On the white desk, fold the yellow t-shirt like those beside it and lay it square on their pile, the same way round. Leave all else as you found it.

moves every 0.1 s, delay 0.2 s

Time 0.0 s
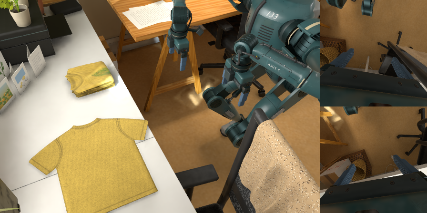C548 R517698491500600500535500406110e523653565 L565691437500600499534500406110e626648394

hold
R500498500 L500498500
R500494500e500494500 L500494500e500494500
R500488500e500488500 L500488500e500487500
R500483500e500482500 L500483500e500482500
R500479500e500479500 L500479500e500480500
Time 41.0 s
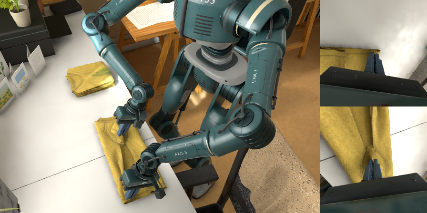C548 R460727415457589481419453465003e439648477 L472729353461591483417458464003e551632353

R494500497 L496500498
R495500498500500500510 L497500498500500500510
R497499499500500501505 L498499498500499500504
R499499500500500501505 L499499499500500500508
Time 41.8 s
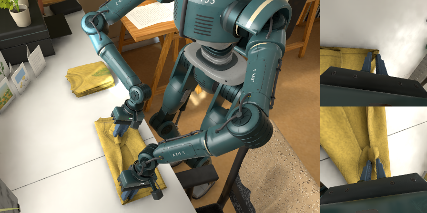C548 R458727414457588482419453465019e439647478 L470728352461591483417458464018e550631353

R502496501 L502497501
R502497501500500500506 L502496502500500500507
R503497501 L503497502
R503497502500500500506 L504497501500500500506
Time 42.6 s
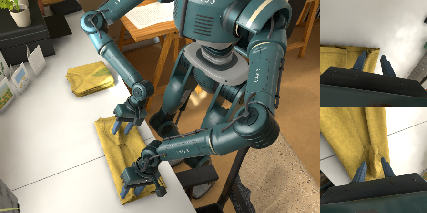C548 R460724415457588481419453465042e439646477 L473725353461591483417458464042e553630352

hold
hold
R499501500501500497500 L500501501501500498500
R498501500502500494504 L500502502502500495500
R496502501504500491500 L501502503504500492500
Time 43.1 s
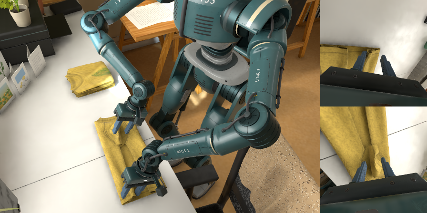C548 R461724415457589482419453465042e438646478 L473725353462591483417458464042e553629352

R496502501505500489503 L501502503505500490500
R495503502506500487500 L501502503505500488500
R494503502507500485503 L501502503506500486500e480498507
R494504502507500484500 L501502504507500485500
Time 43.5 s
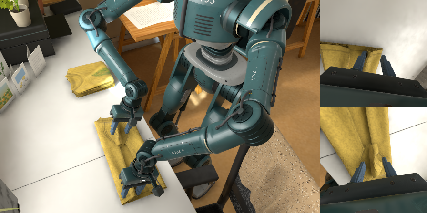C548 R459725416468594486414465463049e437645480 L473726354471595488413469462042e549628353

R494503503507500483503 L502502505507500484500
R494502503507500483500 L502503505507500484500
R494502502507500485500 L502502505506500486500
R496502502506500486500 L502501504506500488500
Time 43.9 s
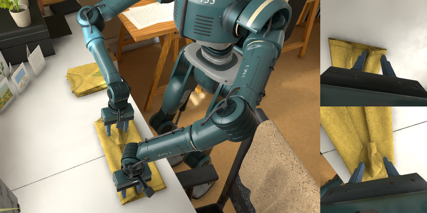C548 R457726417491600497409491460055e435644483 L474727356493600497408493461042e540629356

R497501501505500487503 L501501503505500489500
R497500501504500490500 L500501502503500491500
R498501502503500493500 L501501502502500493500
R501501502 L502500501
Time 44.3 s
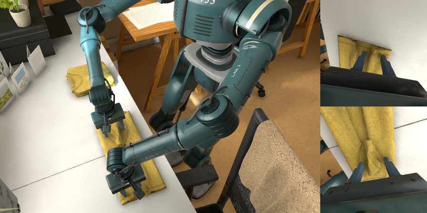C548 R455727417513599505409514461058e435646484 L475728358513599506409514461042e531634362

R504500502 L503500502501500499500
R506500503 L504500501
R507500504 L504501502
R509500504 L504501502
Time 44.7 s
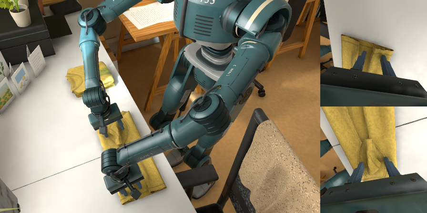C548 R455727418519598508410521461058e436646484 L475728359519598508410521461042e529636365

R509500504 L505500502
R510501504e499497500 L505500502
R510501504e499497500 L505500502
R511499504e499500501 L506500503
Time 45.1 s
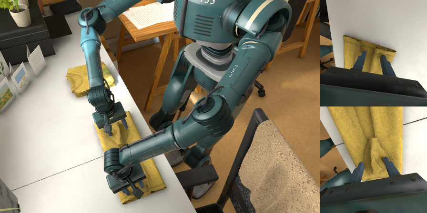C548 R459727420519598508410521461058e435647485 L477728360519598508410521461042e531635363

R512500506 L506500503e504495496
R512500506 L506500503
R512500505 L506500503
R513500506 L507501503
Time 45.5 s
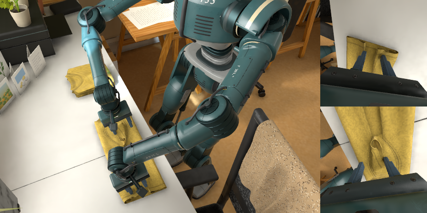C548 R464727422519598508410521461058e435646485 L480728361519598508410521461042e532634361

R514500506 L507500502
R515500506 L507500503
R516500507 L507500503
R516500507 L507500503
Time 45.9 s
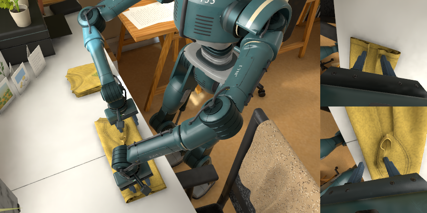C548 R469727424519598508410521461058e435647486 L483728362519598508410521461042e535632360

R515499507 L507500503
R514499506 L506500503
R512499506 L506500503
R510499505 L505499502
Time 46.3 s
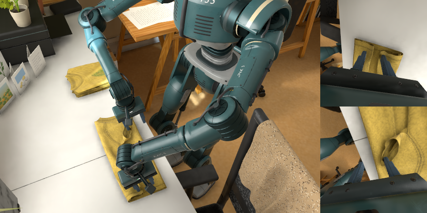C548 R476727427519598508410521461058e435648487 L486728363519598508410521461042e537632358

R508499504 L503499502
R506498504 L502497503
R505495504 L501494505
R503491504 L501490505
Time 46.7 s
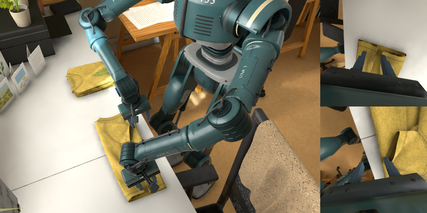C548 R481726429519598508410521461058e435648487 L488728364519598508410521461042e539631357

R502489503 L500489506
R502488503 L499488506e501489498
R502488503 L499488506e498489499
R501489503 L499489505
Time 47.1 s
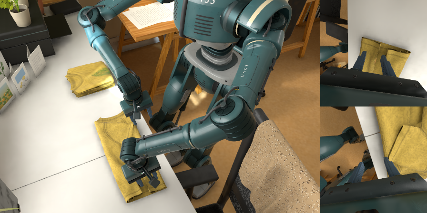C548 R482723431519598508410521461058e434647488 L488724366519598508410521461042e540628356

R500491502 L499491504
R500495501 L499495503
R500498500 L499498501
hold
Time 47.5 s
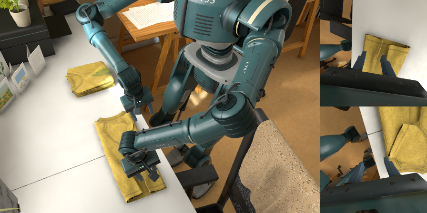C548 R483718432519598508410521461058e433645489 L488720368519598508410521461042e540624356

hold
R497500500500503500500 L500502499
R494500500501507501500 L499504497
R491500500501508501500 L498506496
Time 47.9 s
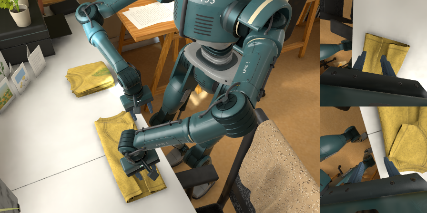C548 R483718432519598508410521462058e433644489 L488719369519598508410521461042e540624356

R490500500501509501500 L498507495
R489500500501511501500 L498508494
R489500500501512501497 L497509493
R488500500500512501500 L497510493
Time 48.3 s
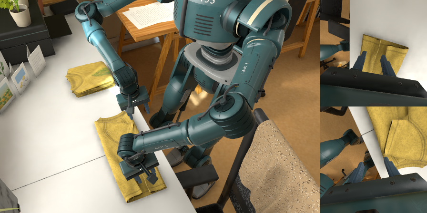C548 R479718432519598507406520474058e432644491 L487722367519598508410521461042e539626356

R486500500500512501500 L497510493
R486500500501513501500 L498509494
R486500500502514501500 L498507494
R485499500501515502500 L498506496
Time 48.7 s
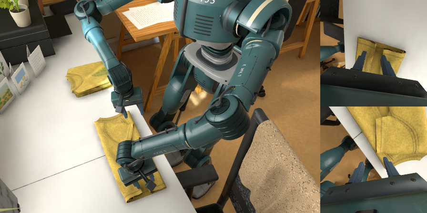C548 R473717432518598504402519492055e430644494 L486726364519598509410521461042e538630358

R485499500501515502497 L498505497
R485500500501515501500 L497502497
R484500500501515501500 L496501497
R484499500501516502500 L495500498
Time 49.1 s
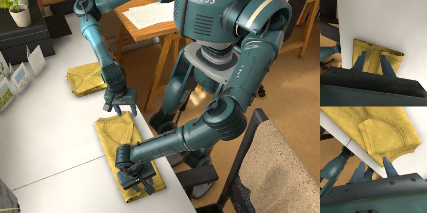C548 R467717432517599502402517515052e430643498 L485729362519598508410521461042e536632359

R483499500501516502500 L495500498
R483500500501515501500 L494500497
R484500500501516501497 L494500497
R484500500501516502500 L494500497
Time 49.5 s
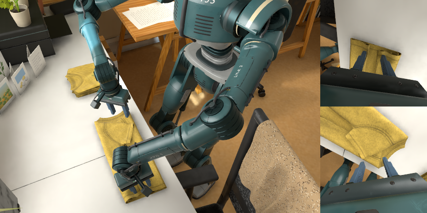C548 R459717432515599500409514538052e429643501 L482729361519598508410521461042e535633360

R484500500501516502500 L494500497
R484500500501515501500 L494500498
R484499500501515501500 L495500498
R484499500501515502500e498496501 L496500498
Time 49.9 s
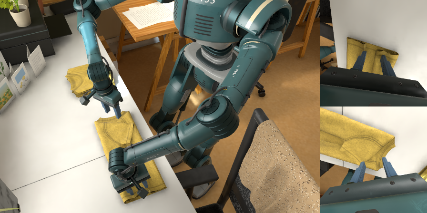C548 R453717432513599498420512559049e428643504 L480729360519598509410521461042e533634362

R485500500501514502497 L497500499
R486500500501513501500 L497497500
R487500501501513501500 L498494501
R487500501501513501500 L498490501
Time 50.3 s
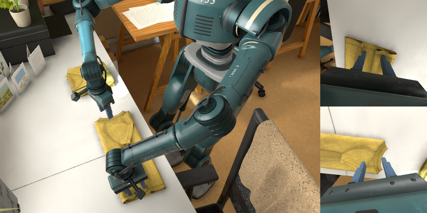C548 R446717432510599497435509575046e427642505 L478728359519598509410521461042e531635363

R488499500501512501500 L498488501e501490497
R489499500501510501500 L498487502e500489497
R490500500501509501500 L498487502e499490498
R491500500501509501500 L499488502
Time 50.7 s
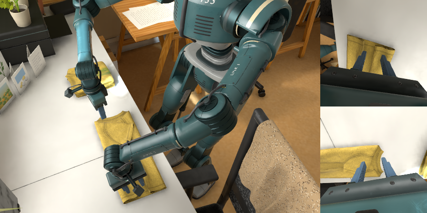C548 R441717432509600497450507586046e427642506 L477724360519598508410521461042e531632362

R493500500501508501500 L499491502
R495500501 L499495501
L500498500
R500500500
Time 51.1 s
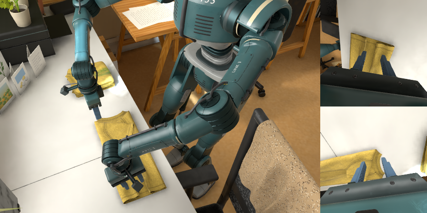C548 R437717432507600498460505592046e427641506 L477719361519598508410521461042e532628361

hold
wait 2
L499500508500497501500
L498500516499494501500
R500500499 L498500520499493501500
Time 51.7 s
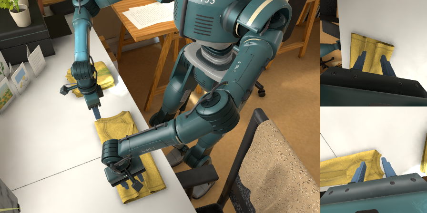C548 R437717433507600498460505592046e427641506 L477719361519598508410521461042e532628361

L498500523499493501500
L498500525499491501500
R500501500500500500497 L497500527499490501500
L497500529499490501500e496495502
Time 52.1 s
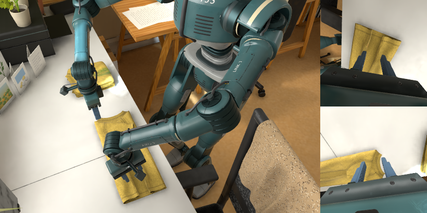C548 R437717432507600498460505592046e427641506 L476719369517598509414519452042e532627360

R500501499 L496500530498489502500e493493503
R500501499 L497500531498488502500
R500501499 L497500532498488502500
R501501499 L497501533499487501500
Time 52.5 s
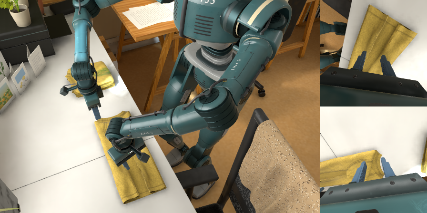C548 R437717432507600498460505592043e427642506 L475719381513599509422516439042e530625361

R501502499 L496501534499486502500
R500503500 L496501533498486502500
R500503500 L496500532498485502500e488496509
R500502499 L496501532498485502500e486497511
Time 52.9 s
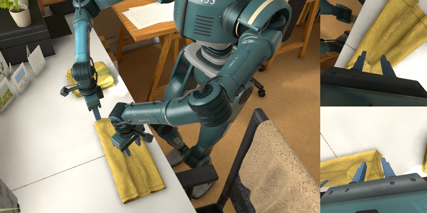C548 R437718432507600498460505592043e427642505 L474720396508599508435512425042e527625363

R500502499 L496501532498485502500e487498511
R500503499 L497501531498484502500e485500513
R500503499 L496500529498484502500
R500504499 L496501528498483502500
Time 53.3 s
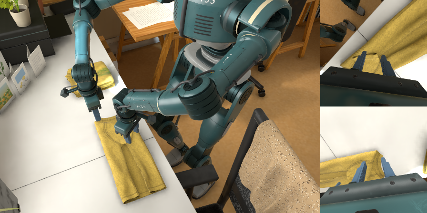C548 R437719432507600498460505592043e428642505 L472720410503600506453507412042e521624368

R500504499 L496501527498483502500
R501504500 L496501525497484503500
R500503500 L496501523497484503500
R500504500 L497501521498483502500
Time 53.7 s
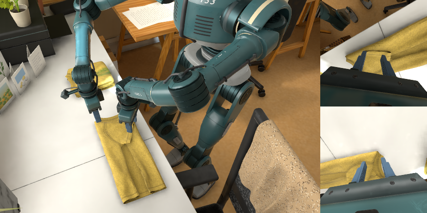C548 R437720431507600498460505592043e428643504 L471720422499600503477503403042e515624374

R500504499 L497501519498483502500
R500504500 L497502516498484502500
R500504500 L497502515498484503500e491503514
R500505500 L497502514498484503500e491501514
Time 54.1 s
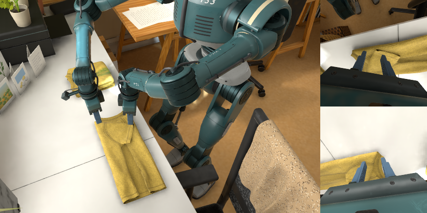C548 R437722431507600498460505592043e428644504 L469721431495600499501499400042e510626380

R500505499 L497502511498484502500
R500506499 L498502509498485502500
R500505499 L497501507498486502500
R501506500 L498502505498490501500
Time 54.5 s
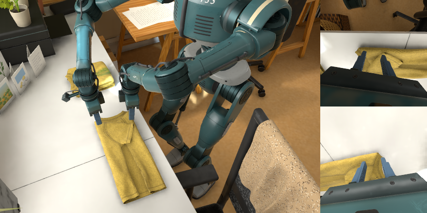C548 R437724431507600498460505592043e429645503 L468722437492600494525496403042e507627386

R500506500 L498504505499495501500
R500506500 L498506504
R500506500 L498508503500499500500
R500506500 L499509503
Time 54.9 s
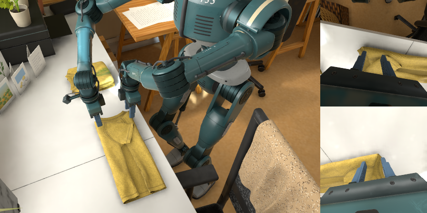C548 R437727431507600498460505592043e430646503 L467723440491599490540495408042e505629390

R500506500 L499509503e502511502
R500505499 L499510503e503514502
R500505499 L499510501e503514502
R500505500 L498509501
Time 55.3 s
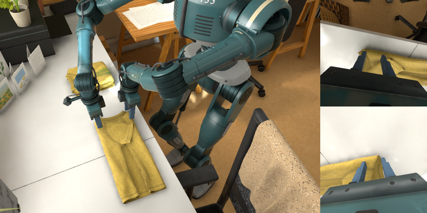C548 R437729431507600498460505592043e430648502 L466727442491599490541495409042e506635392

R500505500 L498508501500500500497
R500504500 L499507501
R501503500500500500497 L500506500
L500504499500500500496
